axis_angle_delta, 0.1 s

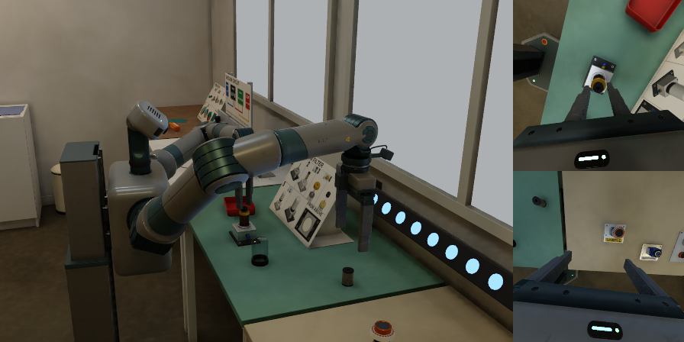R 540 -479 338, 0 0 -100, 0 -100 0, 128. L 430 255 143, 0 0 -100, 81 58 0, 42. Base. Camera 39 -1575 890, 22 92 -31, 97 -23 0

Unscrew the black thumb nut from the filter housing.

right position: 0.0 -0.1 0.0
left position: 0.0 0.0 -1.6; rotation: 0.17 -0.02 -0.99 1.6
base: 0.0 0.0 0.0
